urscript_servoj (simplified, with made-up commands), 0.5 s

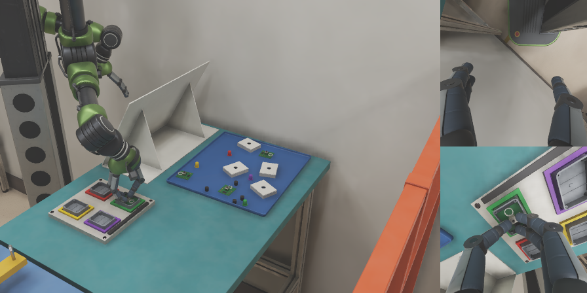R joints 80 -25 106 37 -93 76, 171 -388 901, -4 4 -100, -92 -39 2, 5, tips 0 -11 145, 12 12 147, -12 9 146. L joints -4 -49 124 0 -108 -1, 99 220 945, 12 -1 -99, -99 9 -12, 126, tips 0 75 145, 12 -74 147, -12 -74 147. Torso joints 832. Base. Camera 248 -1503 1695, 15 85 -50, 99 -17 1
right: servoj([1.3970, -0.4343, 1.8430, 0.6440, -1.6265, 1.3263])
right: rq_move(246)
right: set_thumb([0.000, -0.011, 0.145])
right: set_index([0.012, 0.012, 0.147])
right: set_middle([-0.012, 0.009, 0.146])
left: servoj([-0.0756, -0.8578, 2.1680, -0.0061, -1.8846, -0.0122])
left: rq_move(0)
left: set_thumb([0.000, 0.075, 0.145])
left: set_index([0.012, -0.074, 0.147])
left: set_middle([-0.012, -0.074, 0.147])
set_torso([0.832])
set_base([0.000, 0.000, 0.0000])

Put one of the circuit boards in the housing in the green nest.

right: servoj([1.3886, -0.4252, 1.8877, 0.6456, -1.6729, 1.3547])
right: rq_move(234)
right: set_thumb([0.000, -0.014, 0.145])
right: set_index([0.012, 0.014, 0.147])
right: set_middle([-0.012, 0.013, 0.146])
set_base([0.000, 0.000, -0.0004])
